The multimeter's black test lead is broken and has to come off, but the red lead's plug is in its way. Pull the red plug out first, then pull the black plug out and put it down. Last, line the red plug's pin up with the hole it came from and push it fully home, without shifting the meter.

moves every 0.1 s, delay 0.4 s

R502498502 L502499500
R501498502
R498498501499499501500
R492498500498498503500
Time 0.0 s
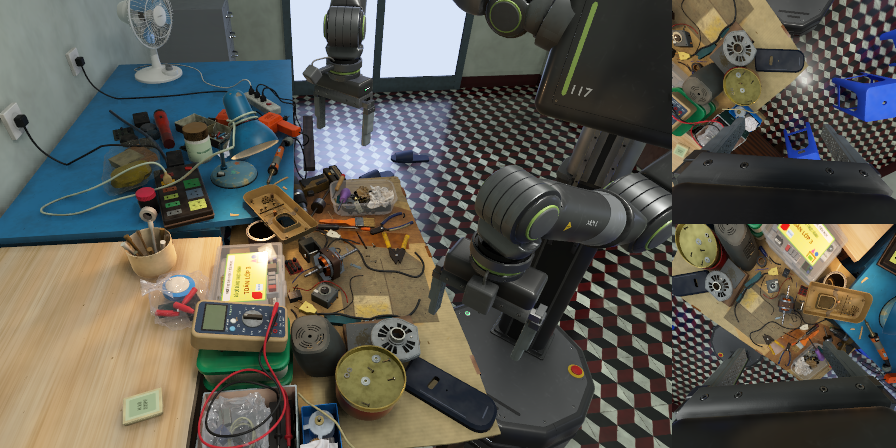C539 R510610460500600500422500562110e525526525 L553623342500600500578500438110e615594373

R485497498497498505500e500512504
R478497496496497507500e499525507
R472498495495497508500e499531506
R468498494495496509500
R465498492495496510500 L501499501
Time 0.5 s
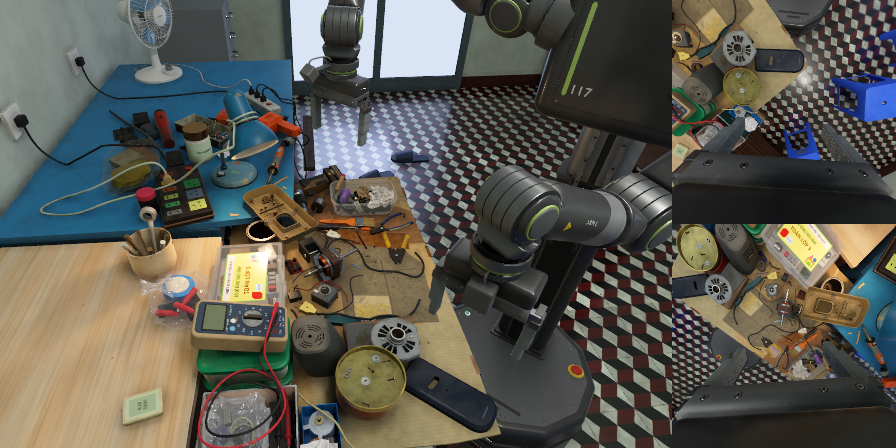C539 R506610458496600497420499560110e525529527 L553623342500600500578500438110e615594373

R463499490496497511500
R462502489497497511500
R462504487497497510500
R465507484498498509500
R469510480499498507500
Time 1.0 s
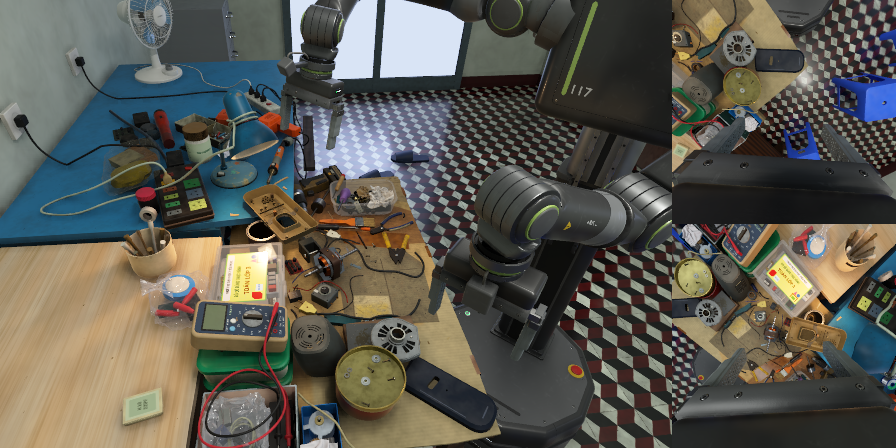C539 R486610454480597488417490555110e524549529 L553623342500600500578500438110e615594373

R474513476501497505500
R479515471502497504500
R486516465503496502500
R494516460504495501500
R502515456505494499500
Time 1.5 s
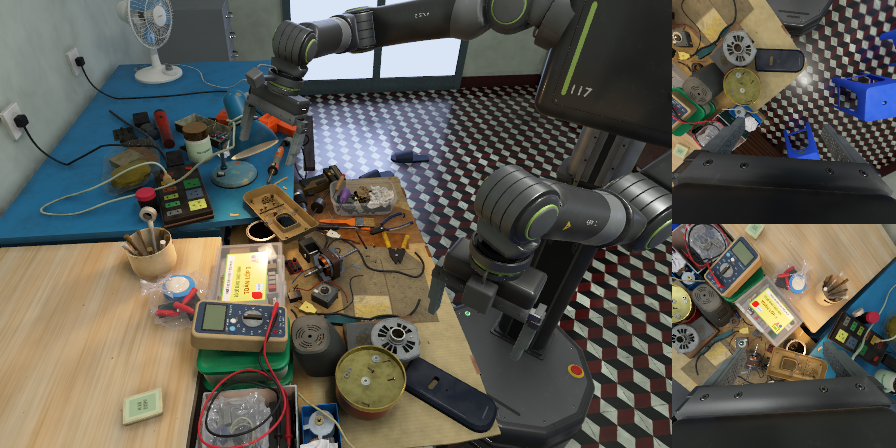C539 R467615444468593485416480551110e521578515 L553623342500600500578500438110e615594373

R508512453506493498500
R513509452506493497500
R517506453506492497500
R519503456506491497500
R520500460506492497500
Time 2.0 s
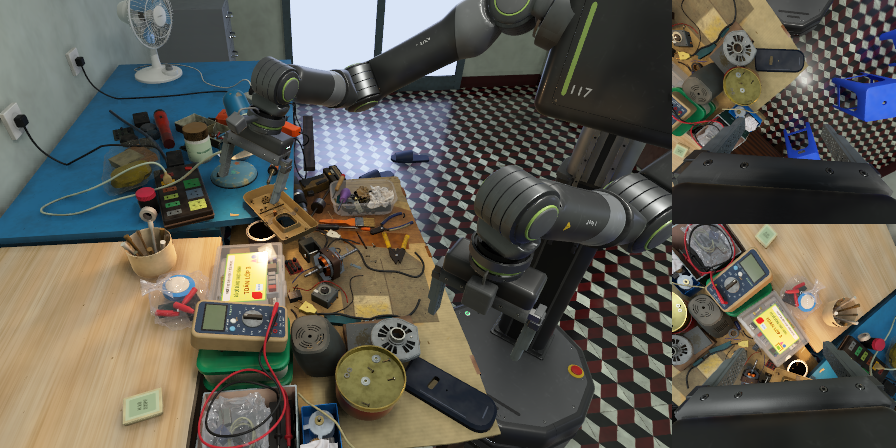C539 R463624422471595489411477540110e521598483 L553623342500600500578500438110e615594373

R520498465505493498500
R519497471504493498500
R516497478504494498500
R511497485
R507498493501499500500
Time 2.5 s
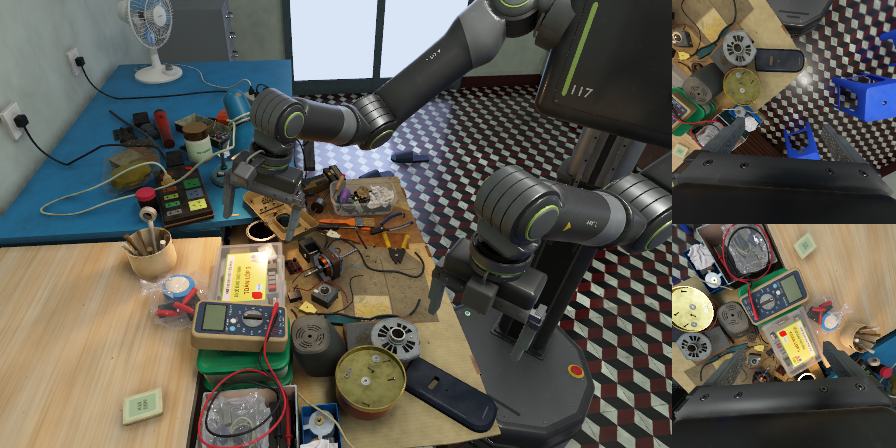C539 R473626398478597496405479524110e526601454 L553623342500600500578500438110e615594373

hold
R502498500
hold
hold
hold
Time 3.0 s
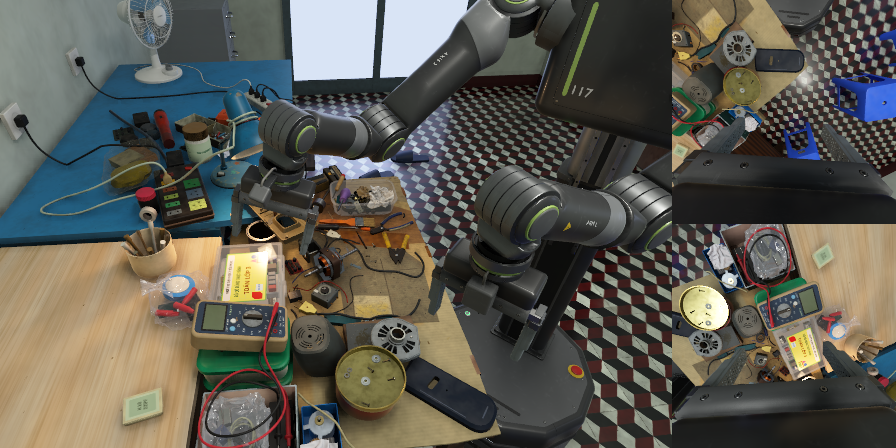C539 R477626391480598499403480517110e529601446 L553623342500600500578500438110e615594373

hold
R502498501
R503498501
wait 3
R502500501 L502501500
R502505501e499505497 L502506501e499505497
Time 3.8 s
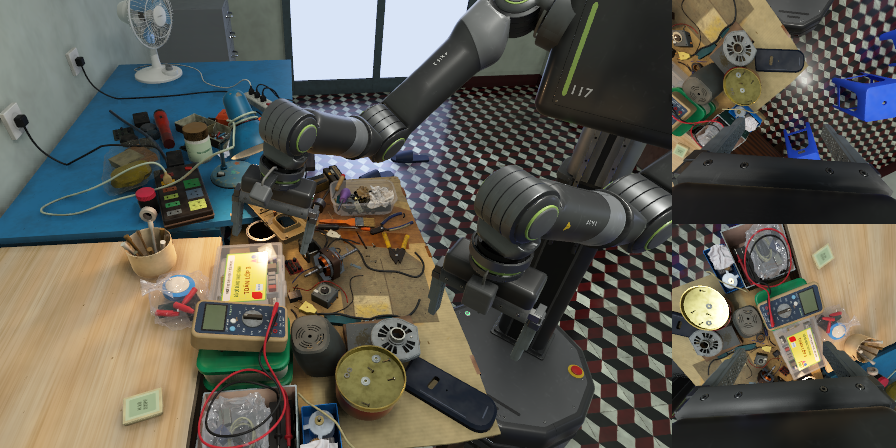C539 R478625391480598498403480517110e529601446 L553623342500600500578500438110e615594373

R501513500e499513497 L502513501e499513497
R501519500e499518497 L502520500e499518497
R501523500e501520498 L502524500e500519498
R502524500e501520498 L502524500e500519498
R502522501e501520498 L502521501e500518498
R502519501e500518497 L502519501e499518497
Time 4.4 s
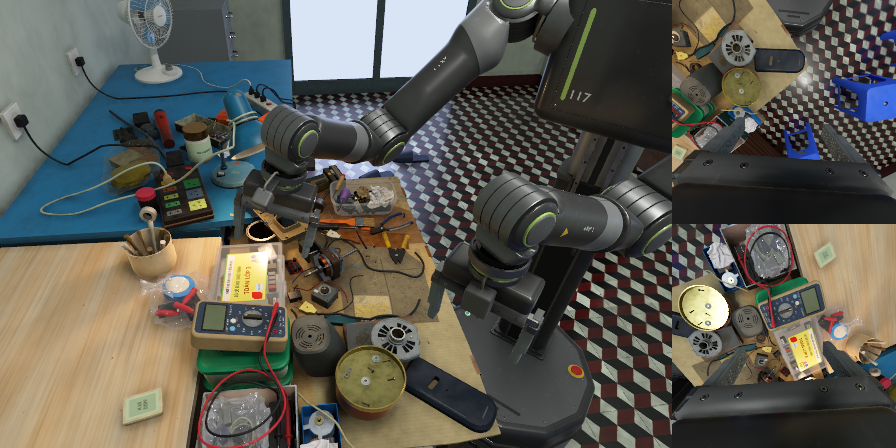C539 R478630391480598498403480517110e529607446 L553628342500600500578500438110e615600373

R502517500e499518497 L502518501e499517497
R501518500e499518497 L502519500e499517497
R501518500e499518497 L502519500e499517497
R502518501e499518497 L502519500e499517497
R502518501e500518498 L501519501e499517497
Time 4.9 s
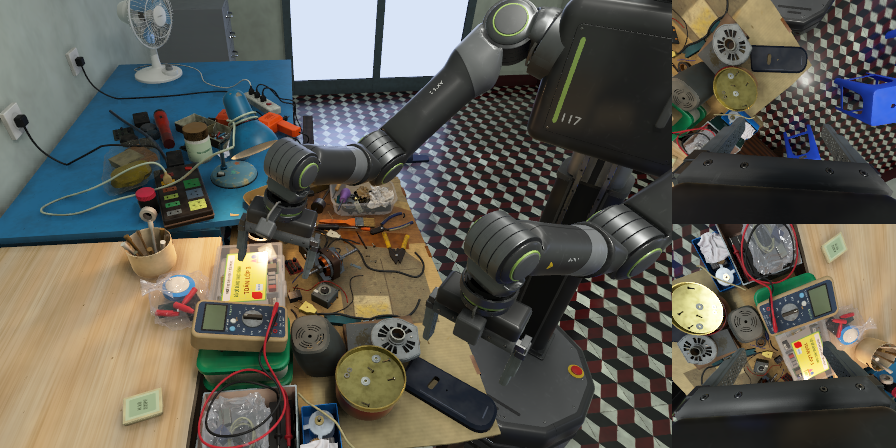C539 R478643391480598499403480517110e529619446 L553641342500600500578500438110e615612374

R501516501e499517497 L501515501e499516497
R501509500e498513496 L502509501e498512496
L502502500
hold
hold
